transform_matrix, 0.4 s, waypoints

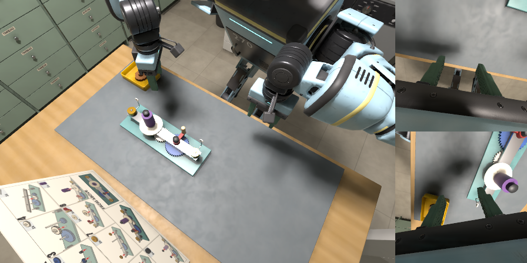R 488 -112 173, 1 0 -100, 77 63 1, 60. L 361 209 150, 0 0 -100, 16 -99 0, 60. Base. Camera 713 291 676, -32 -32 -89, -70 72 0
right matrix: -0.632 0.775 0.009 0.488 0.775 0.632 0.002 -0.112 -0.005 0.008 -1.000 0.173; gripper: 0.060
left matrix: 0.988 0.157 0.001 0.361 0.157 -0.988 0.002 0.209 0.001 -0.002 -1.000 0.150; gripper: 0.060
base: 0.000 0.000 0.000

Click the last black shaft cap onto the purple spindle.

right matrix: -0.632 0.775 0.000 0.402 0.775 0.632 -0.003 -0.157 -0.002 -0.002 -1.000 0.161
left matrix: 0.988 0.157 -0.001 0.361 0.157 -0.988 0.005 0.209 0.000 -0.005 -1.000 0.150
